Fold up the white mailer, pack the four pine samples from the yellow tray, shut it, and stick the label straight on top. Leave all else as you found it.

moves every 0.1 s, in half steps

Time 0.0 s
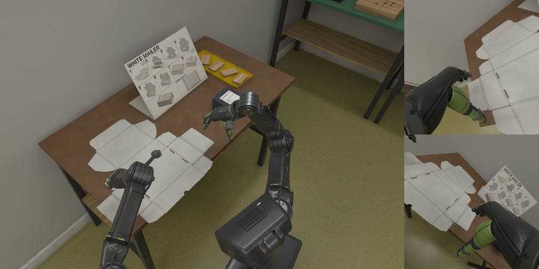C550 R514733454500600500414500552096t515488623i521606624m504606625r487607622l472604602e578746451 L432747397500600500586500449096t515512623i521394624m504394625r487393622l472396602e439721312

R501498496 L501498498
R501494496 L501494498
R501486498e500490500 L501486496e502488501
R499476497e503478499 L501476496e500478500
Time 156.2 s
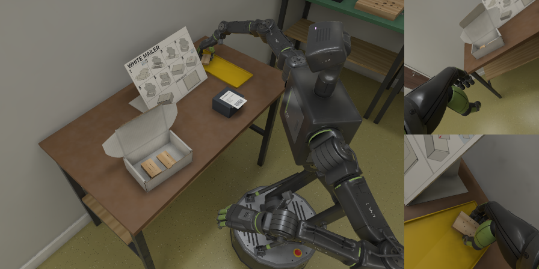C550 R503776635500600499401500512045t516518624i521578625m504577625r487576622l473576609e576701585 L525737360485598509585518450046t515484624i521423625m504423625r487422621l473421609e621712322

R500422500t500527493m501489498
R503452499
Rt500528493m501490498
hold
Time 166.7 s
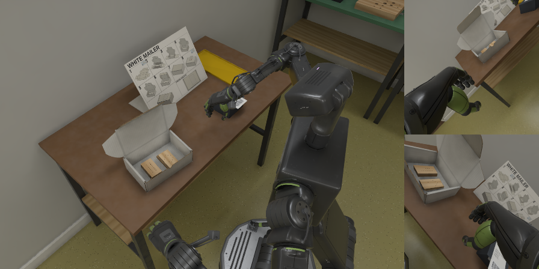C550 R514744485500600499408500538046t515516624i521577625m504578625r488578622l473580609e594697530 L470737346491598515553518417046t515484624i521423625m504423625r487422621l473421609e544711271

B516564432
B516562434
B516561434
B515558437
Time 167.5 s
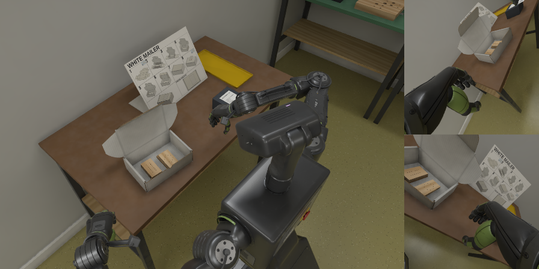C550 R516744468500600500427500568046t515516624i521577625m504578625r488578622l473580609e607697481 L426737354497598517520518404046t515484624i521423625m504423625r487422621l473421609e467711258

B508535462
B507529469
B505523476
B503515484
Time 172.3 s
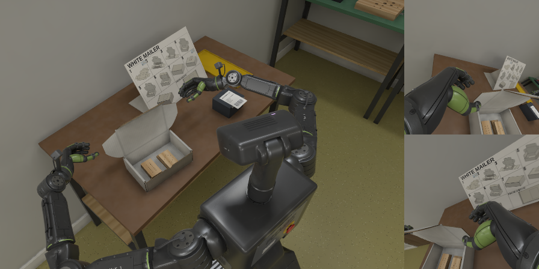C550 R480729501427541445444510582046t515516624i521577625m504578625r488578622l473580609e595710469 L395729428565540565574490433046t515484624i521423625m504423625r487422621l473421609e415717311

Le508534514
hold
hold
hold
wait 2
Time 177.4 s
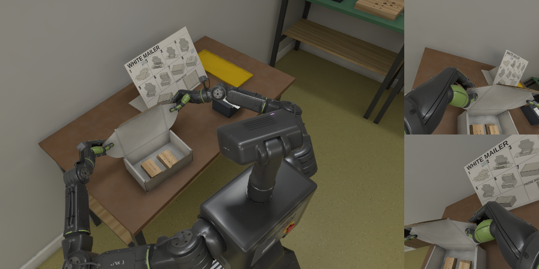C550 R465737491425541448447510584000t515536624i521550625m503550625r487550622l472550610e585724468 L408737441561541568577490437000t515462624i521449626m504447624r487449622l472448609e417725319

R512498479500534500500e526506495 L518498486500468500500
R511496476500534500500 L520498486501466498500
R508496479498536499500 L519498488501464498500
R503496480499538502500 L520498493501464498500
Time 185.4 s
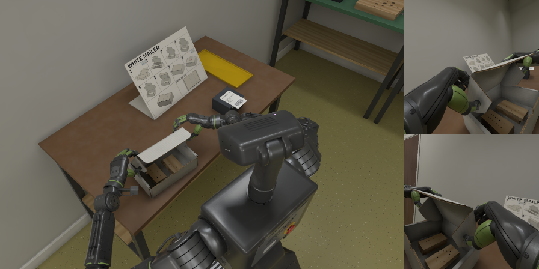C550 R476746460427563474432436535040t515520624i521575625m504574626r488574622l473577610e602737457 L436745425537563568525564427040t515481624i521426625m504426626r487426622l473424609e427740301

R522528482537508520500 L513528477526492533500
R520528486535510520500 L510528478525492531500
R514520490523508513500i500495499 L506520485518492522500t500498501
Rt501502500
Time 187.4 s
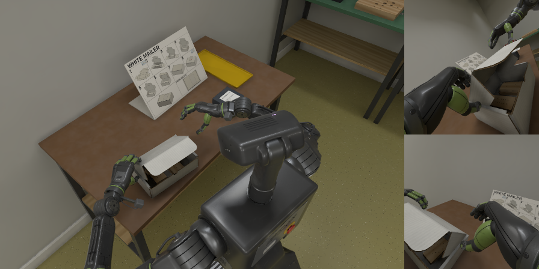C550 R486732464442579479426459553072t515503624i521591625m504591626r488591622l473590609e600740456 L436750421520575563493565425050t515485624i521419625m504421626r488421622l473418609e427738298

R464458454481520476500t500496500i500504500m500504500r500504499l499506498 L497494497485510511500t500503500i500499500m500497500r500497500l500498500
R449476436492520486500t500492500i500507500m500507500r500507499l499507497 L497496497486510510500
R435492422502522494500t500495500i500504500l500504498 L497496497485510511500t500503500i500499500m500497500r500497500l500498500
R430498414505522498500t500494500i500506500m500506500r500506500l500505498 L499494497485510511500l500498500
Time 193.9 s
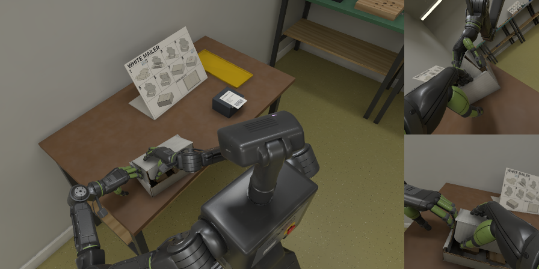C550 R450754425451587496448475582079t514504627i521594627m504601626r488604621l472599605e545749447 L431765413537586535437551442072t515497624i521411625m504409625r488409622l472408608e425741317

R502508494t501496499i500504499m500498500r499496501l500498501
Ri500503499 Lm500520499
Rt502501500i500499500 Li500499500
Ri500498500l499499500
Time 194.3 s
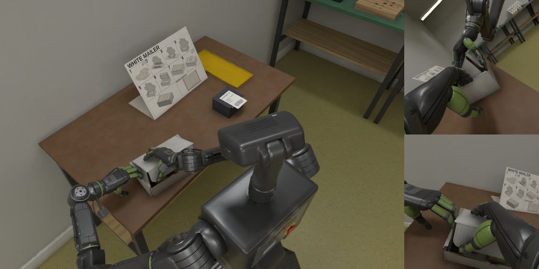C550 R450755425452587495448476582088t514496625i521596626m505602625r488605621l473599605e545749447 L431765412537586535436551442072t515497624i521411625m504409625r488409622l472408608e425741317

hold
L501524496i500498500m501520499
Rl499498501 L500512494
L497498492m501521499
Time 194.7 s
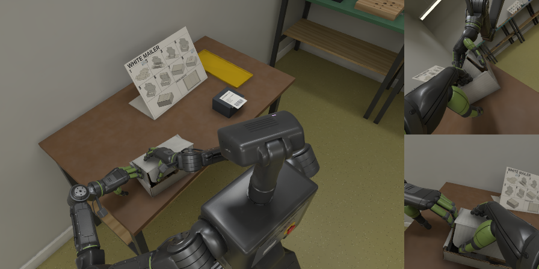C550 R450755425452587495448476582087t515496625i521595626m505601625r488605621l473598606e545749447 L431764412536587535436550442072t515497624i521410625m504410626r488409622l472408608e425741317

L490484488e488478493
Rm499498500 L486472486m500502500
Rt502506501r499496501 L491474490m500485501
Lm499483501
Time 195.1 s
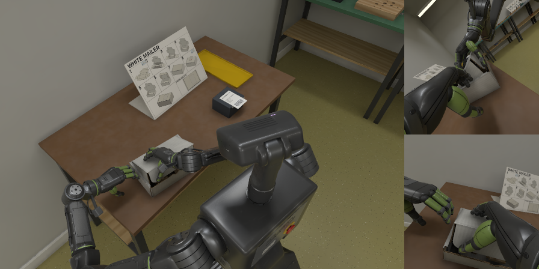C550 R450755425452588495448476582087t515496625i521595626m504601625r488604621l473597606e545749447 L428761410535588532435547440068t515497624i521409625m504419625r488409622l472408608e423737315

Lm500488500
Ri500499500m500498501 Lm500494500
hold
R502506494491500495500
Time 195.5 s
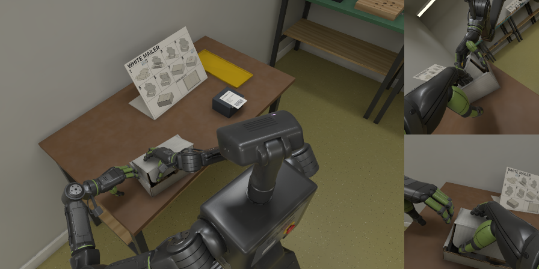C550 R450755425452588495448476582086t515496625i521594626m504601626r488604621l473597606e545749447 L428761410535588532435547440072t515497624i521409625m504410625r488409622l472408608e423737315

R501508496486500491500
R501510496486500491500m500497500
R501512496486500492500r499495501l500501500
R501510498489500494500t500505500 L502498501
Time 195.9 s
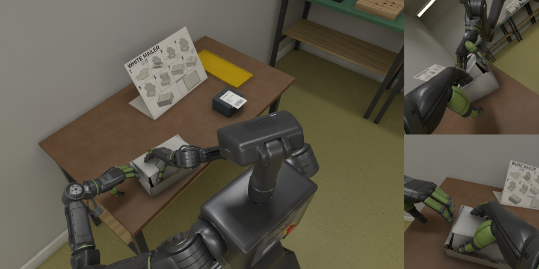C550 R450755425457589489447485584087t516496625i521594626m505602625r488604621l472596606e543748446 L428761410535588532435547440072t515497624i521409625m504410625r488409622l472408608e423737315

R501508498t499507501m500498500r499497501l500499500
Rt500509501i500499500l500501500
Rt500511501i500498500m500497500r499496501l500502499
R501506498t500511501r499496501l500499501
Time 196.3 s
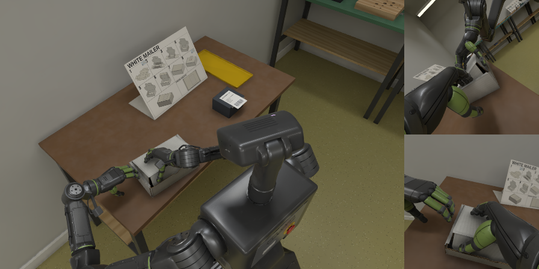C550 R450755424457590489447485584085t515498625i521593626m505602625r488606620l472598606e543748446 L428761410535588532435547440072t515497624i521409625m504410625r488409622l472408608e423737315

R507496492t500506501i500502500m499497500r499496501l500501500e497494503
R512482485497498497500t500497501i500508500m499500501r499498501l500503499
R510458485505490491500t500490498i500509499m499503500r500500501l500507496
R506436489513482488500t500489498i500508498m500503500r500500501l500505497
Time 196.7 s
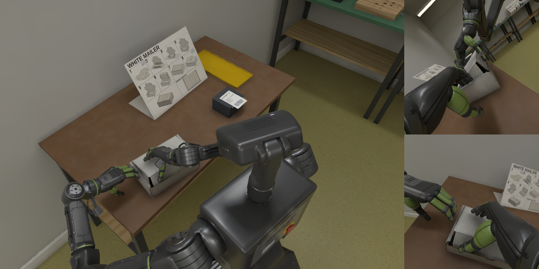C550 R451750422462592490443485581093t515494624i521600626m504604625r488605621l472601604e541746447 L428761410535588532435547440072t515497624i521409625m504410625r488409622l472408608e423737315

R504436506517480489500t500491498i500505498m500504500r500503500l500505497
R505450527517482489500l500502499e492440538
R506470553517484489500e513446544
R506482569514486490500e528462538
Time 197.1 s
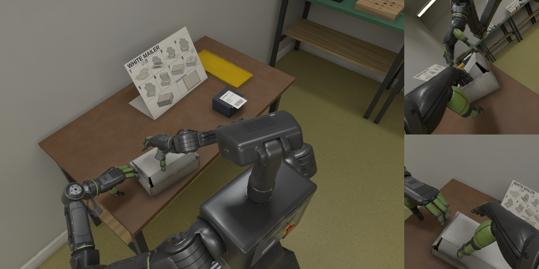C550 R452741430471596497431481570096t515488623i521601626m504607625r488607621l472605602e539734454 L428761410535588532435547440072t515497624i521409625m504410625r488409622l472408608e423737315

R507488573512486492500
R505488566512488492500
R502492539508492497500
R502496511
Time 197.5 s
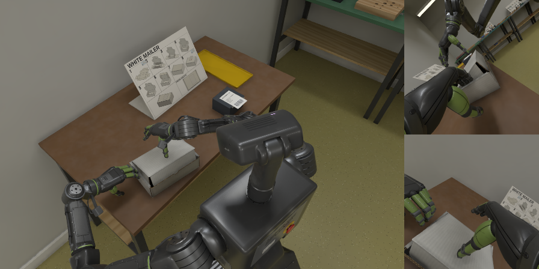C550 R453740442475597501425480563096t515488623i521601626m504607625r487607621l472604602e544730460 L428761410535588532435547440072t515497624i521409625m504410625r488409622l472408608e423737315

R504498501502500501500
hold
R504502500
R509526493
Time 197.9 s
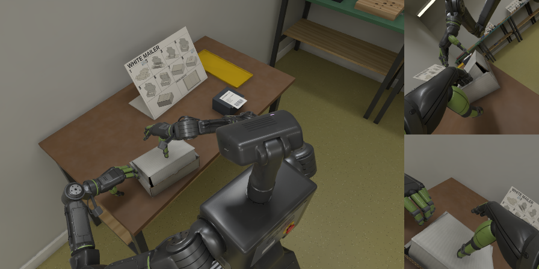C550 R453740442475597502425479563096t515488623i521601626m504607625r487607621l472604602e545730460 L428761410535588532435547440072t515497624i521409625m504410625r488409622l472408608e423737315

R514552486
R514560486
R511556489
R508550490
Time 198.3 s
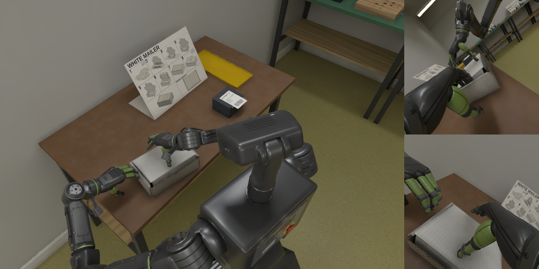C550 R455753439475597502425480563096t515488623i521601626m504607625r487607621l472604602e549737458 L428761410535588532435547440072t515497624i521409625m504410625r488409622l472408608e423737315

R507540494e514516497
R505524498
R504502501 L504492500t500499500
R506464502 L504468501i500501500
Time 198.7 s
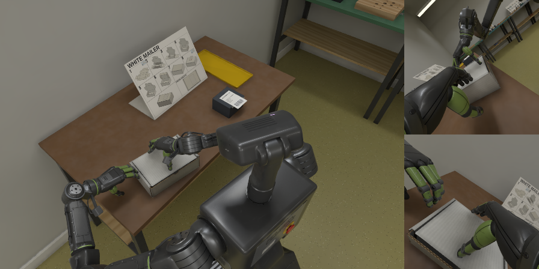C550 R456756439476597502425480564096t515488623i521601626m504607625r487607621l472604602e550739457 L428760410535588532435547440072t515496624i521409625m504410625r488409622l472408608e423737315

R509432510501500503500t500504501i500501500m500495500r500495500l500497502 L506444507497500503500t500495500i500505500m500505500r500504500l500505501
R530436535509500510500t500507502i500499500m500498500 L514438520486500514500
R555462564517500517500t500504501m500496500r500495500 L525448535474502524500t500490500i500510500m500510500r500510500l500510501
R571486578520498520500t500505501i500497500m500495500r500495500l500497502e619496530 L532452544468504528500t500489500i500512500m500512500r500512500l500511500
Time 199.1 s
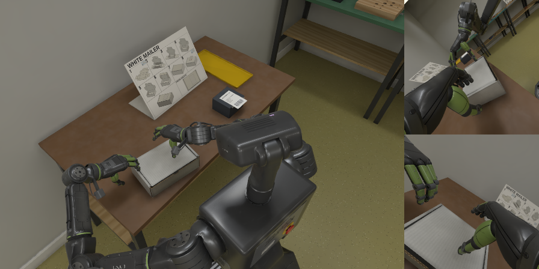C550 R463745448467594510428468561093t515493625i521600626m504603625r488602621l472601604e558735462 L431749415524595519430531436057t515489624i521417626m504417625r488416622l473416610e419731321

R576498582521498523500t500504500i500496500m500489500r500494500l500496502e630498517 L532454544468504528500t500489500i500512500m500512500r500512500l500511500
R575502579521500523500t500504500m500495500r500494500e633494505 L529456543470502529500t500490500i500512500m500512500r500512500l500510500
R572500574521500523500t500509500i500491500m500491500r500494500l500493503 L526460540470502527500t500491500i500507500m500507500r500511500l500504500
R572500576521500523500t500509500i500491500m500495500r500494500l500492503 L517472523481502516500t500492500i500506500m500505500r500506500l500504500
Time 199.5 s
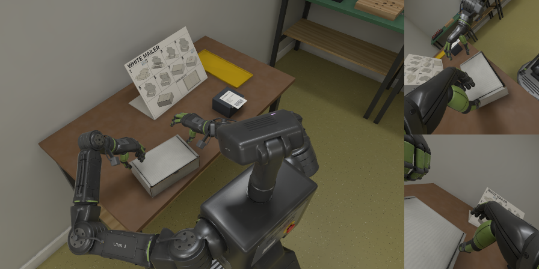C550 R478745466452584524435447554077t515501625i521592626m504593625r488594621l473595607e586733463 L436740423505600497425501434032t515477625i521430626m504430625r488431622l473427609e417719340

R569502577521500523500t500508500i500490500m500490500r500489500l500492503 L508488507493500506500t500497500i500504500m500504500r500504500l500504500
R567500577521500523500t500501500i500501500m500499500r500494500 Li500501500m500501500
R567500577521498523500t500509500i500497500m500496500r500494500l500495501 Lt500496499i500503499m500502499
R568502579521498523500i500492500m500495500r500495500l500494500 Lt500500499i500501500m499500500
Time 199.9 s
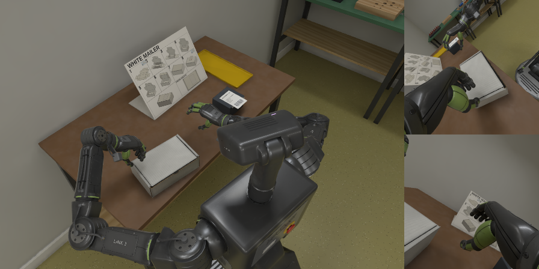C550 R493745484438570536445429543064t515508625i521587626m504588625r488586621l473587609e610729457 L436740423503600496425500434025t515473624i521434625m504433625r488433622l473431609e418717342

R567502577521500523500t500509500m500489500r500489500l500489500e562498461 Lt500496499i500503499m500502499
R562502568520500520500t500509500i500490500m500488500r500490500l500491500 Lt500493499i500504500m500502500
R554500561519498518500t500503499i500500499m500499499r500496500l500497500 Lt501490498i500506499m500503499
R545498551515498516500t500500499i500497500m500498500r500498500l500498500 Li500504499
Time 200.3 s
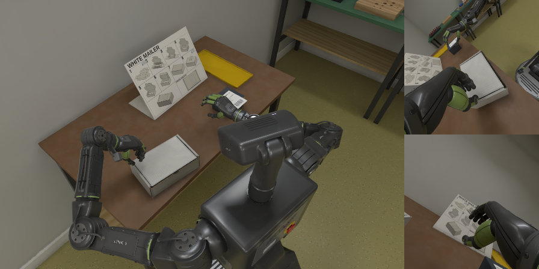C550 R505745499429554544455416531046t515517624i521578626m504578625r488576621l473578609e621732448 L436740424504600496425500434014t516466623i520439625m504435624r488433622l473431609e418718342

R538500540512500513500t500503500i500494500m500495500r500495500l500495500 Lt500505502i501496501m500499501
R528498532509502510500i500495500m500492500r500495500l500495500 Lt499508502m500498501
R527500530508502507500i500494500m500495500r500495500l500495500
R528502528508502507500t500505500i500496500m500496500
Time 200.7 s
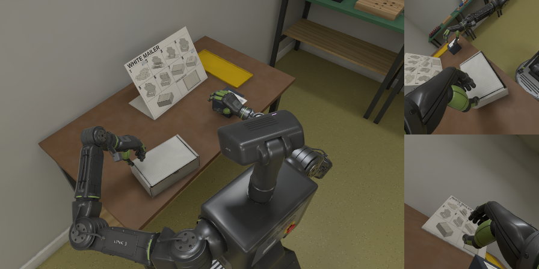C550 R512746507425547548462412526037t516520625i521572626m504572625r488571621l473573609e613757430 L436740424504600496425500434023t515472624i521434626m504434625r488433622l473431609e418718342

R527502525508502507500t500503500i500498500m500499500
R517496517506500507500t499501500i500498500m500499500
Rt500508499i500495499m500498500
R502496501502500501500t500502500i500499500m500499500
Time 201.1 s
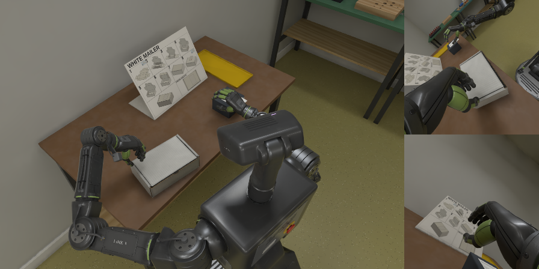C550 R514746510424543549464410524029t515525624i521568625m504570625r488570621l473572609e603766424 L436740424504600496425500434024t515473624i521434626m504434625r488433622l473431609e418718342

R501496498m500499500
hold
hold
hold
R500496496 L500500496
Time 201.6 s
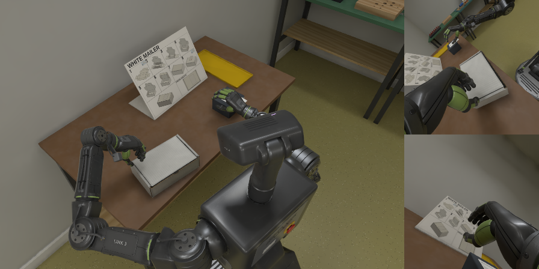C550 R514746510424542549465409523030t515525625i521569626m504569625r488570621l473572609e603766424 L436740423504600496425500434024t515473624i521434626m504434625r488433622l473431609e418718342

R498496495
R500496496 L500498496
hold
hold
hold
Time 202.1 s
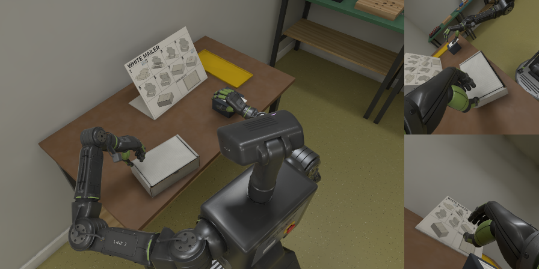C550 R514746510424542549465409523030t515525625i521569626m504569625r488570621l473572609e603766424 L436740423504600496425500434024t515473624i521434626m504434625r488433622l473431609e418718342

B497496496
B490485487
B481472476
B474464468
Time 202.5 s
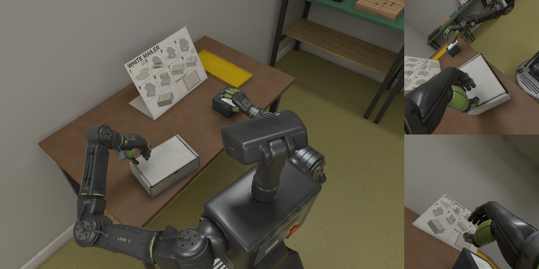C550 R525745511426543552465410524030t515525625i521569626m504569625r488570621l473572609e613766422 L444741427504600496423501436024t515473624i521434626m504434625r488433622l473431609e425718347

B473462466
B477467472
R491498496 B485480482
hold
